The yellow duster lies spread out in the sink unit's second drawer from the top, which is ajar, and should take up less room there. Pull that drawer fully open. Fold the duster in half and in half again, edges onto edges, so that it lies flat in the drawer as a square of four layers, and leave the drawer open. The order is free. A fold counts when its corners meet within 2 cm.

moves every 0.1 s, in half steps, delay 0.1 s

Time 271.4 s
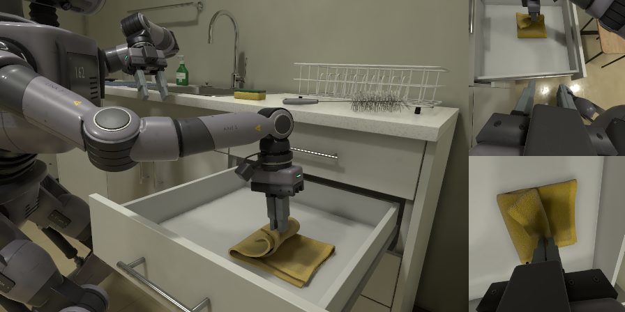C515 R529584391513599490578484440007e455530373 L452521450534582454420500441043e438480549

R520528487499500498500
R513524491499500498500
R508518494499500498500
R505512497499500498500
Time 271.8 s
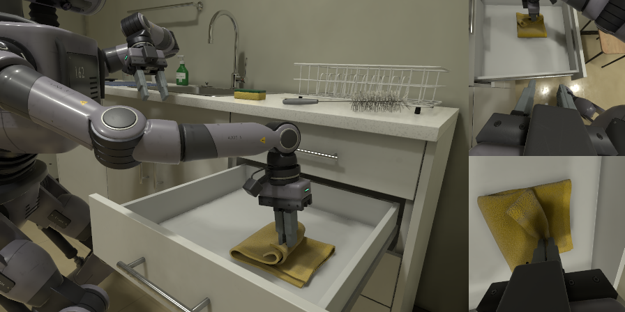C515 R532589389514599489578483440007e456530376 L452521451534582454420500441043e438480548

hold
hold
hold
R500500500500500500521
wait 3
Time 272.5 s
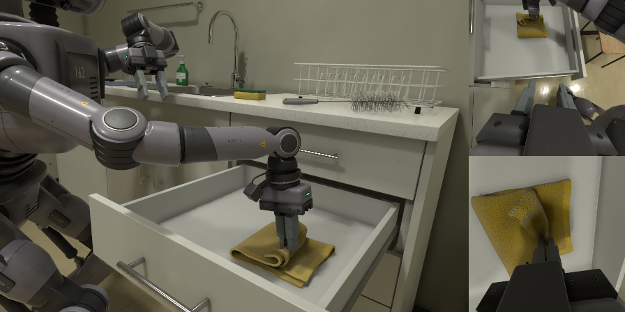C515 R532590388514598489578482440007e456530376 L452521451534582454420500441043e438480549

hold
hold
hold
hold
